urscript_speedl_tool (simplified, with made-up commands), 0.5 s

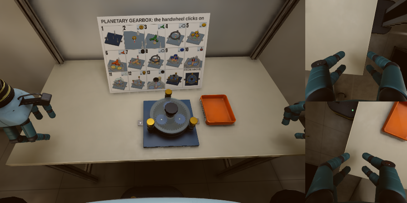R 425 399 186, 0 100 0, -37 0 93, 27, tips 19 -22 131, 19 22 131, -19 22 131, -19 -22 131. L -309 380 177, 2 100 1, 14 1 -99, 50, tips 19 33 131, 19 -33 131, -19 -34 131, -19 33 131. Base. Head -1 56. Camera 537, 0 83 56, 100 0 0

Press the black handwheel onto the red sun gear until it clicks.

right: speedl(in_tool([0.000, 0.000, 0.000, 0.00, 0.00, 0.00]), a=5)
right: rq_move(192)
right: set_thumb([0.000, 0.000, 0.000])
right: set_index([0.000, 0.000, 0.000])
right: set_middle([0.000, 0.000, 0.000])
right: set_ring([0.000, 0.000, 0.000])
left: speedl(in_tool([-0.086, 0.006, 0.035, 0.00, 0.00, -0.05]), a=5)
left: rq_move(141)
left: set_thumb([0.000, 0.000, 0.000])
left: set_index([0.000, 0.000, 0.000])
left: set_middle([0.000, 0.000, 0.000])
left: set_ring([0.000, 0.000, 0.000])
set_base([0.000, 0.000, 0.000])
set_head([0.00, 0.00])
